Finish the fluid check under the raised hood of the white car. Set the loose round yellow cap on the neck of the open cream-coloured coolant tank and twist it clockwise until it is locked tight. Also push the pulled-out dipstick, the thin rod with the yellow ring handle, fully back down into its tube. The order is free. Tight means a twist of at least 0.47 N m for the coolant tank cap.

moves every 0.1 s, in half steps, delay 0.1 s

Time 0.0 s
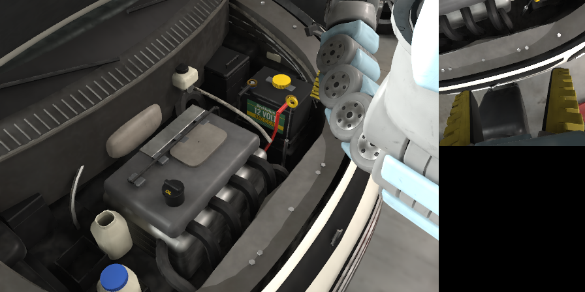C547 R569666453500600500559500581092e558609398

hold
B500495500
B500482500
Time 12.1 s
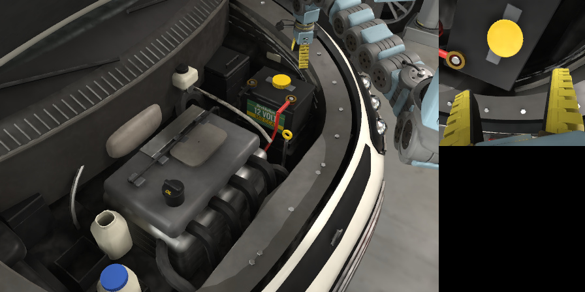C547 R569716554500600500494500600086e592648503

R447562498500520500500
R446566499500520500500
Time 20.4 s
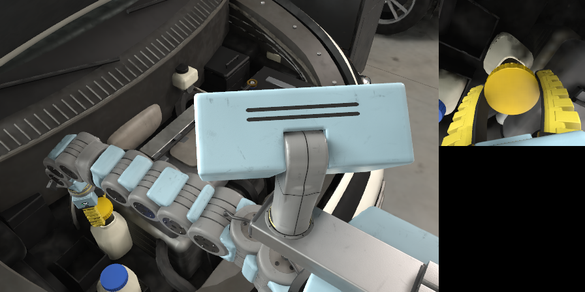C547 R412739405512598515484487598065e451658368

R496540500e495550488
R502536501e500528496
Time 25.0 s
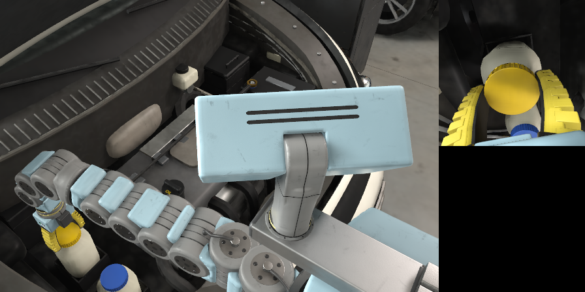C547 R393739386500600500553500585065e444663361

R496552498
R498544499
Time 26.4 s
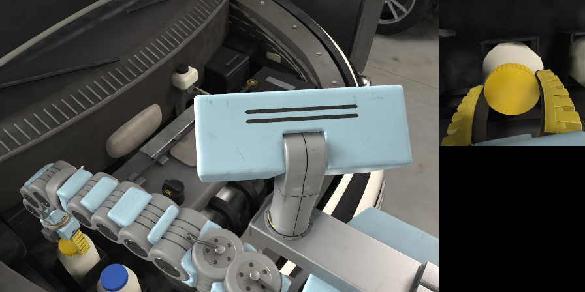C547 R393750386500600500579500439065e438661359

R505506496500598500500
R503506495500598500500
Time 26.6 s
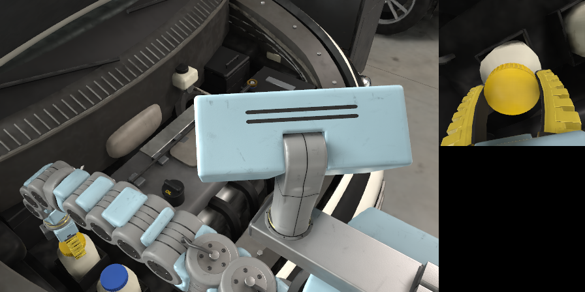C547 R394750386500600500552500414065e437660358

R503506495500594500500
R503506495500572500500
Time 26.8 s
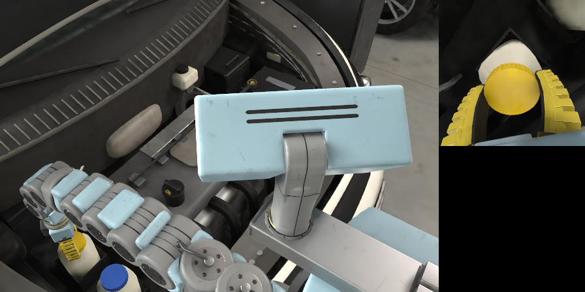C547 R394750386500600500519500402065e436659357

R501506494500548500500
R501506494500526500500
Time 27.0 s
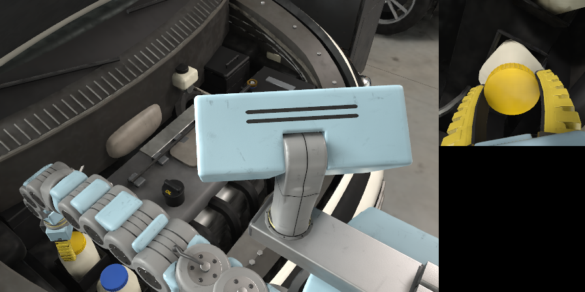C547 R394750386500600500502500400065e436660356

R501506494500512500500
hold
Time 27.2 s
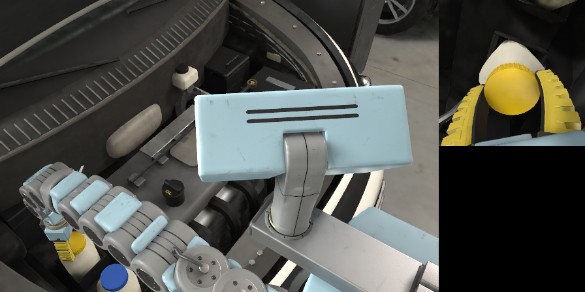C547 R394750386500600500499500400065e436660356

hold
R500492496500474500500
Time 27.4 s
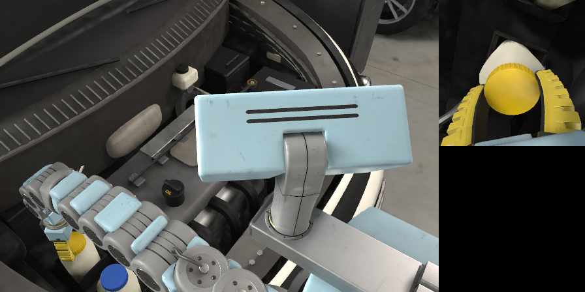C547 R394750386500600500499500400065e436660356

R500476496500450500500
R501446503500460500500
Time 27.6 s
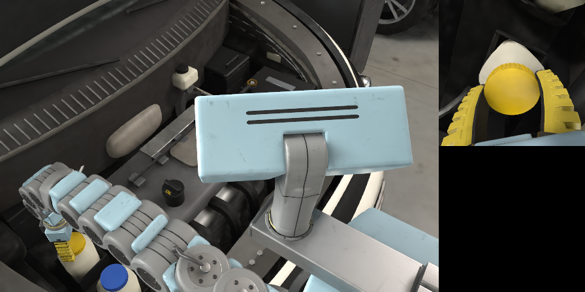C547 R394748385500600501517501402065e436656356

R501424507
R503408508
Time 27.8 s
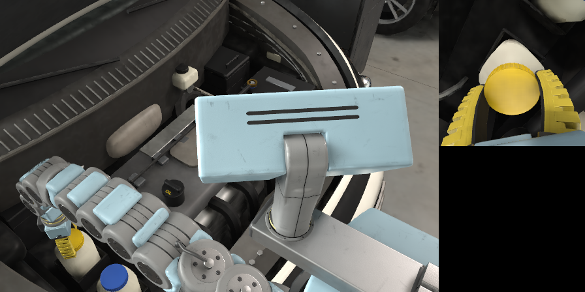C547 R394740385499600501524501403065e437649356

R507410513
R511438519e519462519
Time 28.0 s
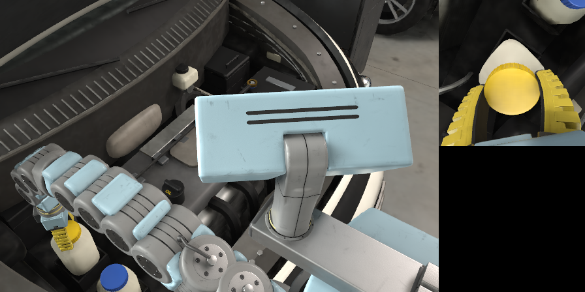C547 R395731386499600501524501403065e438641357

R517476520499498497500e524494528
R523498521e526508529
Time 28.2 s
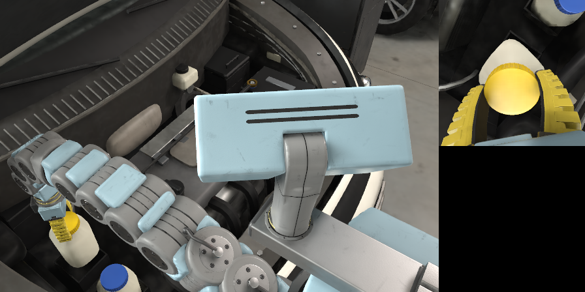C547 R397727389501600501524501403065e440640359

R519500516e524504524
R518496518e521500520
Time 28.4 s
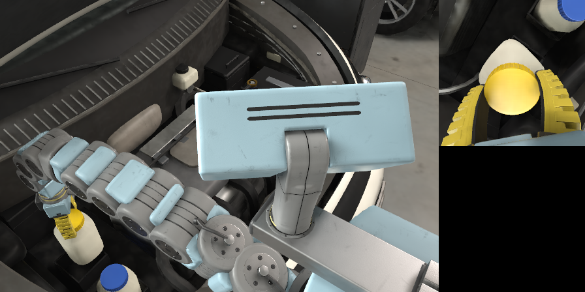C547 R398728390500600501524501403065e443640362

R520496522e519500519
R527496527497498501500e523502525
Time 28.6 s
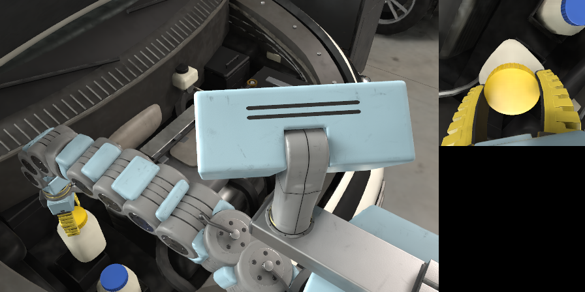C547 R400727392500600501524501403065e444640363

R544498545e539504538
R558506562500498500500e550512546
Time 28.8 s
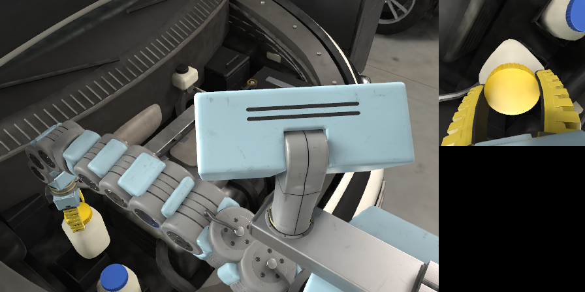C547 R405727397500600500525500403065e449640368

R556528558500498500500e552540547
R538548540e547570540
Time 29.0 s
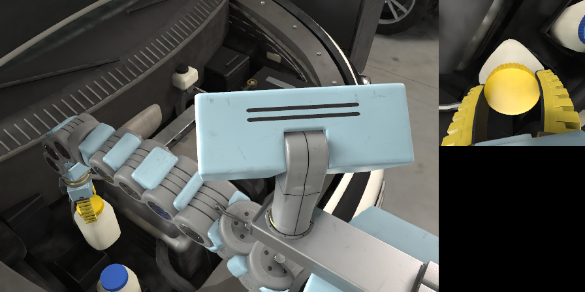C547 R412730404501600500526500403065e455645373

R516558517e531574523
R500564500e508562506
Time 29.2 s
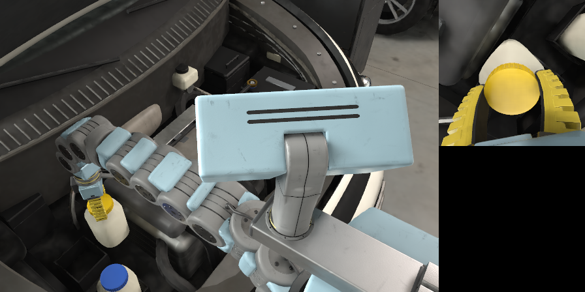C547 R414736407501600500526500404065e458653376

R496562495e500548500
R496556498
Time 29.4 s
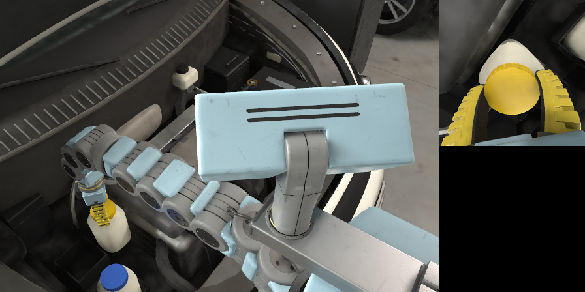C547 R413743406500600499526499404065e458660376

R497544501
R496536500502500501515
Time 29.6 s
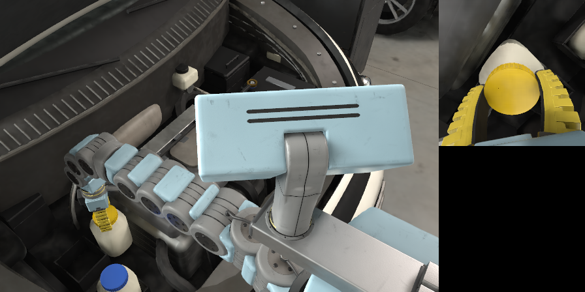C547 R414748406500600499526499403065e458662376

R496524498
hold
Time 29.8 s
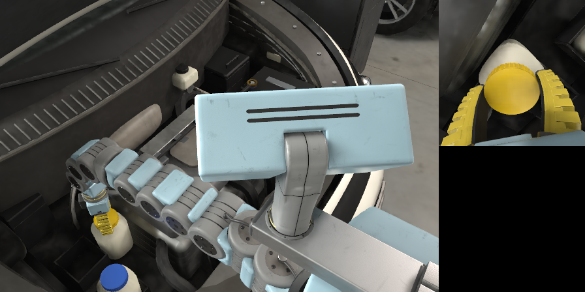C547 R413752406500600500526500404081e457666376

hold
hold
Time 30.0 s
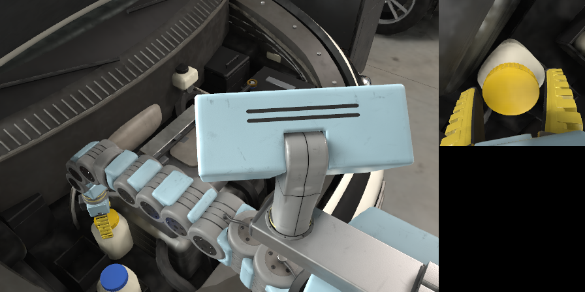C547 R413752406500600500526500403083e457666376

R500488500
R500468500
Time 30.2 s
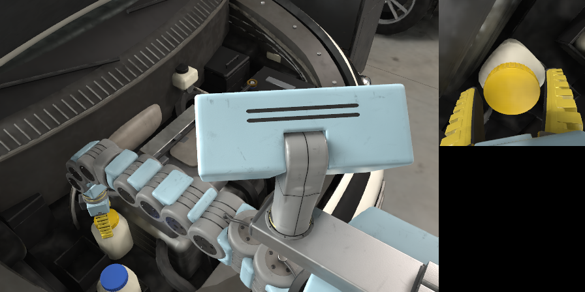C547 R413751406500600500526500403083e457665376

R499446502
R501434498
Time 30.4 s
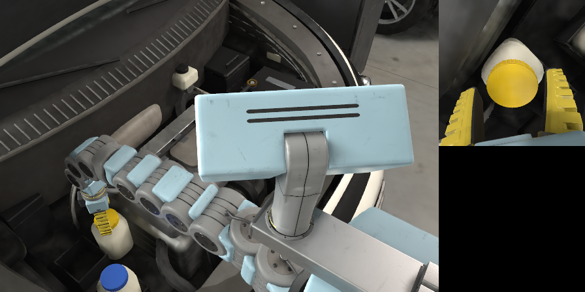C547 R413745406499600501526501404083e457659376

R505424496e529496504
R510418494
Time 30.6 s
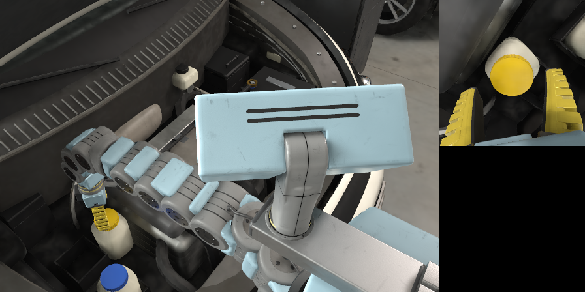C547 R413737406500600501526501404083e459656375

R516418486
R513432489
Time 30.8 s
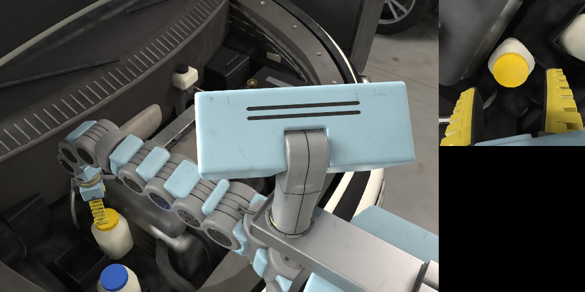C547 R415728405499600501526502404083e464654375

R508458493
R505482496
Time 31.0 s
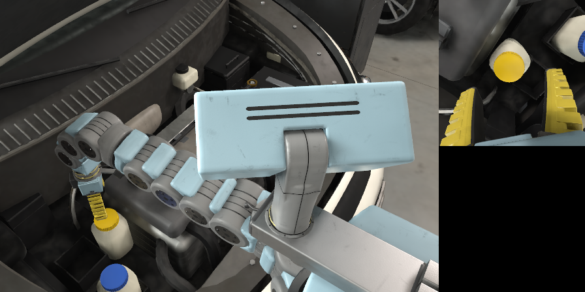C547 R416723404500600501526501404083e465651375

R501496498
hold
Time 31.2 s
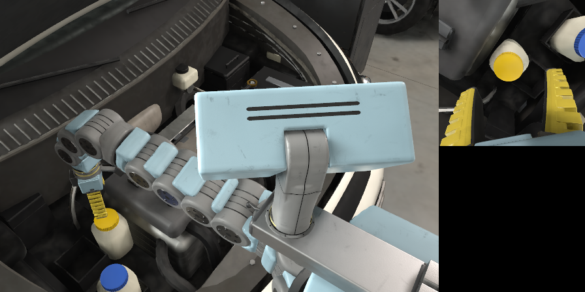C547 R416722404500600500526501404083e465651375

hold
hold
